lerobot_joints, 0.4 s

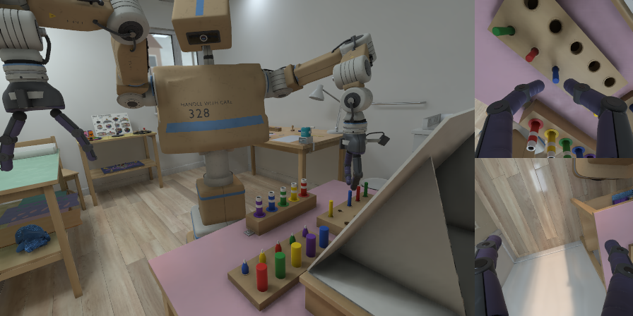R joints 127 -14 105 92 84 33 106, 398 -402 269, 0 0 -100, 0 100 0, 126, tips 0 -74 146, 0 74 147. L joints 113 39 -125 100 -66 13 -56, 406 322 103, 0 0 -100, 91 -42 0, 23, tips 0 20 146, 0 -20 147. Torso joints 454. Base. Camera 940 -156 364, -94 25 -25, 27 96 -6
{"right_j1.pos": 126.9, "right_j2.pos": -14.5, "right_j3.pos": 105.2, "right_j4.pos": 91.5, "right_j5.pos": 83.8, "right_j6.pos": 33.5, "right_j7.pos": 105.7, "right_grip.pos": 100, "right_thumb_x.pos": 0.0, "right_thumb_y.pos": -74.4, "right_thumb_z.pos": 146.1, "right_index_x.pos": 0.0, "right_index_y.pos": 73.6, "right_index_z.pos": 146.7, "left_j1.pos": 113.4, "left_j2.pos": 38.9, "left_j3.pos": -125.0, "left_j4.pos": 100.3, "left_j5.pos": -66.4, "left_j6.pos": 12.5, "left_j7.pos": -55.7, "left_grip.pos": 19, "left_thumb_x.pos": 0.0, "left_thumb_y.pos": 20.5, "left_thumb_z.pos": 145.8, "left_index_x.pos": 0.0, "left_index_y.pos": -19.6, "left_index_z.pos": 146.8, "t1.pos": 454.4, "forward.pos": 0.0, "left.pos": 0.0, "turn_left.pos": 0.0}

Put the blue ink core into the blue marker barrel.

{"right_j1.pos": 126.9, "right_j2.pos": -14.5, "right_j3.pos": 105.2, "right_j4.pos": 91.5, "right_j5.pos": 83.8, "right_j6.pos": 33.5, "right_j7.pos": 105.7, "right_grip.pos": 100, "right_thumb_x.pos": 0.0, "right_thumb_y.pos": -74.4, "right_thumb_z.pos": 146.1, "right_index_x.pos": 0.0, "right_index_y.pos": 73.6, "right_index_z.pos": 146.8, "left_j1.pos": 110.9, "left_j2.pos": 38.4, "left_j3.pos": -125.4, "left_j4.pos": 99.2, "left_j5.pos": -64.8, "left_j6.pos": 10.9, "left_j7.pos": -56.0, "left_grip.pos": 16, "left_thumb_x.pos": 0.0, "left_thumb_y.pos": 18.0, "left_thumb_z.pos": 145.8, "left_index_x.pos": 0.0, "left_index_y.pos": -16.7, "left_index_z.pos": 146.8, "t1.pos": 454.4, "forward.pos": 0.0, "left.pos": -0.1, "turn_left.pos": 0.0}
